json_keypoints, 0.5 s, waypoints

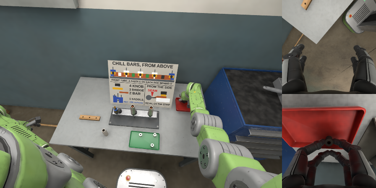R 677 -286 805, 34 -8 -94, 1 100 -8, 15, tips 18 -15 146, 18 16 146, -18 7 146, -18 -4 146. L 241 520 1019, 0 0 -100, -76 -65 0, 126, tips 18 74 147, 18 -74 146, -18 -74 147, -18 74 147. Base. Head 5 55. Camera 105 7 1656, 57 5 -82, 9 -100 0
{"right": {"points": [636.6, -275.9, 917.8, 677.1, -303.0, 806.7, 677.3, -268.5, 803.8], "thumb": [18.4, -15.0, 146.3], "index": [18.4, 15.7, 146.0], "middle": [-18.4, 6.8, 145.9], "ring": [-18.4, -4.0, 145.8]}, "left": {"points": [240.7, 520.0, 1139.5, 185.6, 472.8, 1019.2, 297.0, 567.3, 1019.8], "thumb": [18.3, 73.7, 146.6], "index": [18.4, -73.7, 146.3], "middle": [-18.4, -73.7, 146.5], "ring": [-18.4, 73.6, 146.7]}, "base": [0.0, 0.0, 0.000], "head": [0.086, 0.959]}

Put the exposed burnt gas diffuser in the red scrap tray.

{"right": {"points": [636.3, -275.3, 913.5, 676.9, -295.2, 801.9, 677.0, -275.1, 800.2], "thumb": [18.4, -3.8, 141.8], "index": [18.4, -0.7, 139.4], "middle": [-18.4, -8.7, 138.4], "ring": [-18.4, 11.7, 137.9]}, "left": {"points": [241.1, 520.0, 1139.4, 186.0, 472.9, 1019.1, 297.4, 567.4, 1019.8], "thumb": [18.3, 73.5, 146.7], "index": [18.4, -73.0, 146.4], "middle": [-18.4, -73.6, 146.6], "ring": [-18.4, 73.1, 146.7]}, "base": [0.1, 0.1, 0.000]}
